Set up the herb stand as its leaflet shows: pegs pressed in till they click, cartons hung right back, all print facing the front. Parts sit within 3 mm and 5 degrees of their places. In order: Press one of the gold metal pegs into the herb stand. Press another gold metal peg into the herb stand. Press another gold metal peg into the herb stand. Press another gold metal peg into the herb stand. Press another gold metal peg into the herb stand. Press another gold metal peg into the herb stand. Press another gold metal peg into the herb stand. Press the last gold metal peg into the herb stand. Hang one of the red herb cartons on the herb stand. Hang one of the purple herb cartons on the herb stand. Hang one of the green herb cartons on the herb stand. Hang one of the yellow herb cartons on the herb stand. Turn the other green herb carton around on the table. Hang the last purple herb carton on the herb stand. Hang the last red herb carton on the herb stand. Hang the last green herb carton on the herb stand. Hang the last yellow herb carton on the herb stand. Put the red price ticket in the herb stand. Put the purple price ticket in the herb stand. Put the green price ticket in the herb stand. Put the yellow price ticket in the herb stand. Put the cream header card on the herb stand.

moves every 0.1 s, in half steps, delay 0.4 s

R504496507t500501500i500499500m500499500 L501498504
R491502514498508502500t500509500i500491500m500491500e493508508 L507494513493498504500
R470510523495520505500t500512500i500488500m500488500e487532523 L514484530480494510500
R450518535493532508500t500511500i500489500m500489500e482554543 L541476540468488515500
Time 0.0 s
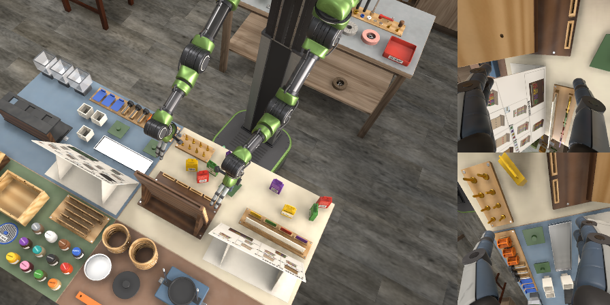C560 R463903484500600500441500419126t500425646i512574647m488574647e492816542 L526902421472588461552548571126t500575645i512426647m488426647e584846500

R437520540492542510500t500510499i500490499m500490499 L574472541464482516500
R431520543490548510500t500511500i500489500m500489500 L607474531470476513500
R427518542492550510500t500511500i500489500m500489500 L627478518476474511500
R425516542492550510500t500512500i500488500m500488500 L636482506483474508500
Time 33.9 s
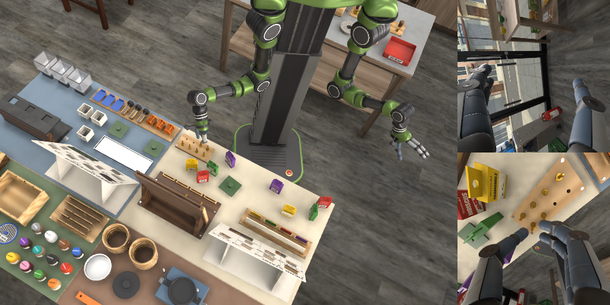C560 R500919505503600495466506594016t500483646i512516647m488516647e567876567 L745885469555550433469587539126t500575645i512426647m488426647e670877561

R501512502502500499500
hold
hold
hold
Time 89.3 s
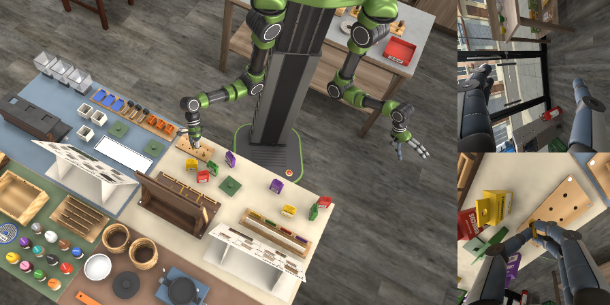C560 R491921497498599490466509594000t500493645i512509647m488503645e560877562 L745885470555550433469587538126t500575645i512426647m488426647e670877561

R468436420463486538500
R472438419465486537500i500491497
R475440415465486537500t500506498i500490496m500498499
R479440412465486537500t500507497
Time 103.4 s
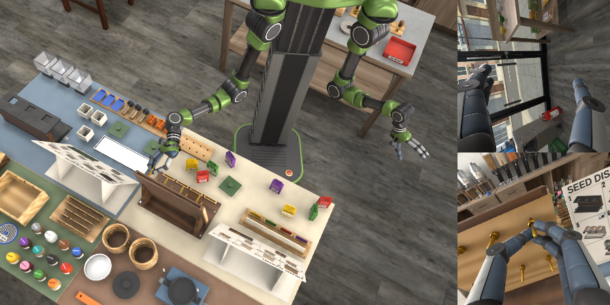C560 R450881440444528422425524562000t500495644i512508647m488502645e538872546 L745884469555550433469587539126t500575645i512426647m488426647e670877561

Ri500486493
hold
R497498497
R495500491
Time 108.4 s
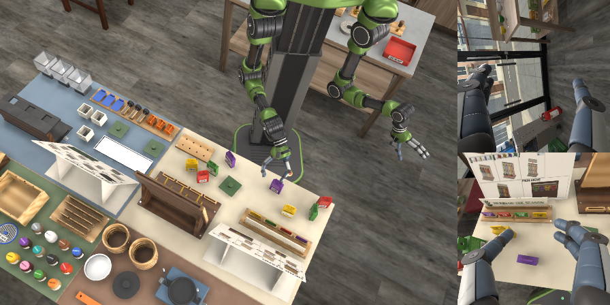C560 R586900446477566428406504534065t500458645i512540647m488541647e557876574 L745885469555550433469587539126t500575645i512426647m488426647e670877561

R647524505512490499500
R647526503512490499500
R644532500512490499500
R641536497510490499500
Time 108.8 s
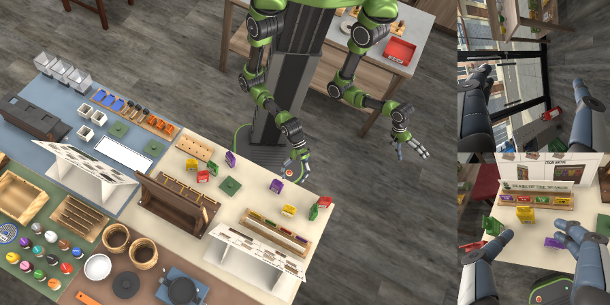C560 R609903447482570431404503528065t500458645i512540647m488541647e559877564 L745885469555550433469587539126t500575645i512426647m488426647e670877561

R627542492510492499500
R609544487510492499500
R575548478
R544548473506496498500
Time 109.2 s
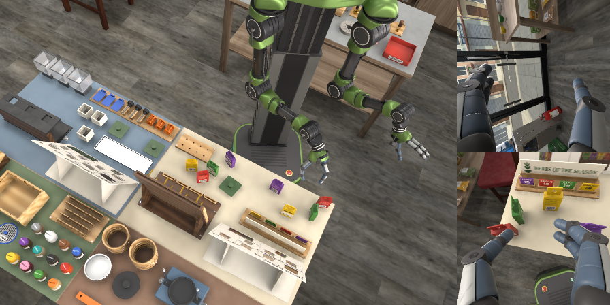C560 R633908447485575435403501524065t500458645i512540647m488541647e568876553 L745885469555550433469587539126t500575645i512426647m488426647e670877561

R519536478
R504522486
hold
hold
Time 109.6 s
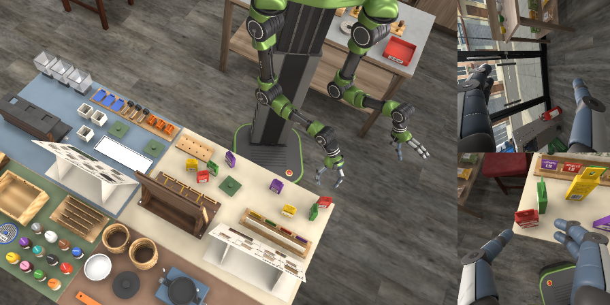C560 R651915445487578439402499520065t500458645i512540647m488541647e579873544 L745885469555550433469587539126t500575645i512426647m488426647e670877561

hold
hold
hold
hold
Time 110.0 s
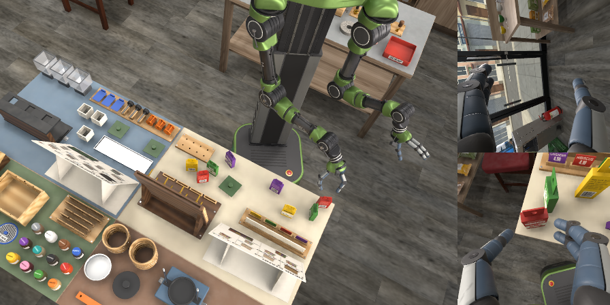C560 R654920442488579440402500519065t500458645i512540647m488541647e582872541 L745885469555550433469587539126t500575645i512426647m488426647e670877562

R496496501
hold
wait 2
R495506497500498500500
R491516492
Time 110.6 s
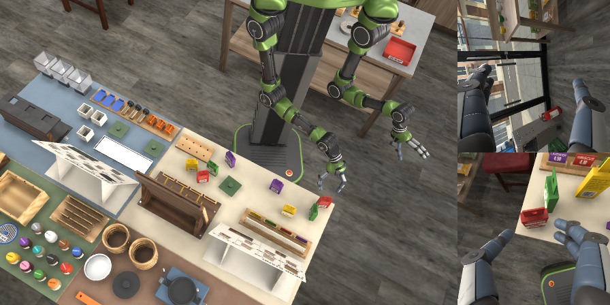C560 R654920442488579440402500519065t500458645i512540647m488541647e582872541 L745885469555550433469587539126t500575645i512426647m488426647e670877562

R489528484
R489536476499498498500
R489542470
R491544467
R492538473
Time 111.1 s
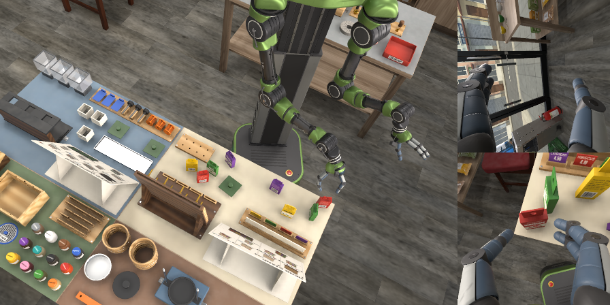C560 R653921441488579440402500518065t500458645i512540647m488541647e582872540 L745885469555550433469587539126t500575645i512426647m488426647e670877562

R494526481
R495514491
hold
hold
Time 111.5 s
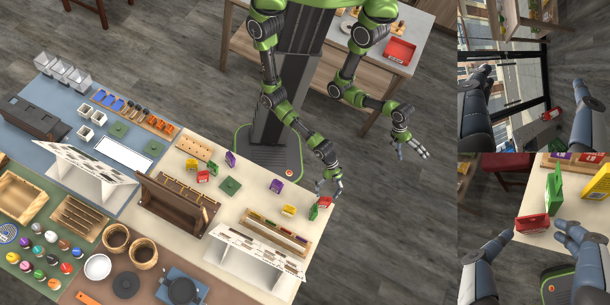C560 R652928437489579440402500518065t500458645i512540647m488541647e583870538 L745885469555550433469587539126t500575645i512426647m488426647e670877562

Rt500504500i500496500m500496500
Rt500512500i500488500m500488500
Rt500512500i500488500m500488500
Rt500503500i500498500m500498500
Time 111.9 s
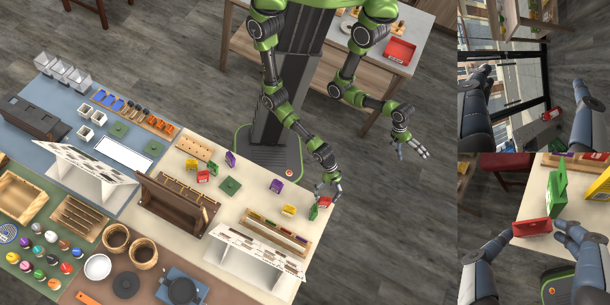C560 R652931435489579439402500518065t500458645i512540647m488541647e584870535 L745885469555550433469587539126t500575645i512426647m488426647e670877562

Rt500505499i500495499m500499499
Rt500509498i500491498m500497499
R498496501
R499476502t500511498i500487498m500493499
